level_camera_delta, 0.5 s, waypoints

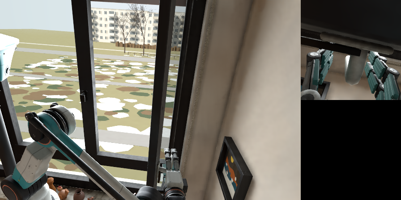R 110 505 580, 0 0 100, 0 -100 0, 70. Camera 2145, 2 38 92, 100 -6 0

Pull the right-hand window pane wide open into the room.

R527500493500500500499
